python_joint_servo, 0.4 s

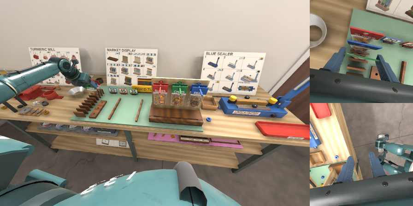R joints 139 67 -109 106 -64 111 -58, 366 -342 333, -1 0 -100, -99 -14 1, 35. L joints 81 72 -82 69 85 -58 5, 564 571 121, 49 7 -87, 14 -99 0, 69. Torso joints 352. Base. Head 14 42. Camera 110 20 487, 72 18 -67, 24 -97 0
right.servo_j([2.433, 1.176, -1.904, 1.851, -1.116, 1.936, -1.008])
right.gripper.move(0.035)
left.servo_j([1.409, 1.258, -1.432, 1.201, 1.479, -1.020, 0.096])
left.gripper.move(0.069)
torso.move(0.352)
base.move(0.000, 0.000, 0.000)
head.move(0.245, 0.731)

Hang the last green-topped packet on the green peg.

left.servo_j([1.469, 1.233, -1.405, 1.380, 1.368, -1.135, 0.312])
left.gripper.move(0.061)
head.move(0.247, 0.732)
